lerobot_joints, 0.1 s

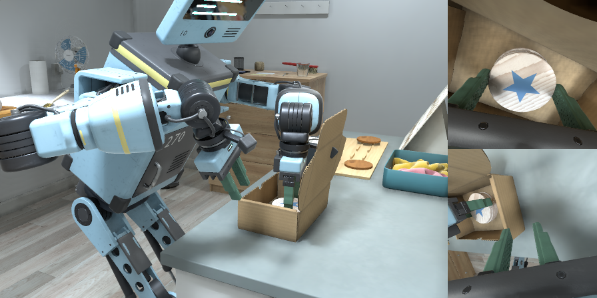R joints 115 83 -72 120 110 -76 42, 439 -329 134, 19 45 -87, -5 -88 -47, 30. L joints 118 -11 -87 66 -94 92 -94, 490 -135 40, 0 0 -100, 15 -99 0, 88. Torso joints 360. Base. Camera 780 -1100 447, -42 87 -27, 90 44 1
{"right_j1.pos": 114.7, "right_j2.pos": 83.4, "right_j3.pos": -71.8, "right_j4.pos": 119.6, "right_j5.pos": 110.5, "right_j6.pos": -75.6, "right_j7.pos": 42.0, "right_grip.pos": 27, "left_j1.pos": 117.7, "left_j2.pos": -11.3, "left_j3.pos": -86.8, "left_j4.pos": 65.8, "left_j5.pos": -93.8, "left_j6.pos": 92.5, "left_j7.pos": -94.3, "left_grip.pos": 80, "t1.pos": 359.6, "forward.pos": 0.0, "left.pos": 0.0, "turn_left.pos": 0.0}

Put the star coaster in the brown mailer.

{"right_j1.pos": 114.7, "right_j2.pos": 83.4, "right_j3.pos": -71.8, "right_j4.pos": 119.6, "right_j5.pos": 110.5, "right_j6.pos": -75.6, "right_j7.pos": 42.0, "right_grip.pos": 27, "left_j1.pos": 117.8, "left_j2.pos": -11.3, "left_j3.pos": -86.8, "left_j4.pos": 65.9, "left_j5.pos": -93.8, "left_j6.pos": 92.5, "left_j7.pos": -94.3, "left_grip.pos": 93, "t1.pos": 359.6, "forward.pos": 0.0, "left.pos": 0.0, "turn_left.pos": 0.0}
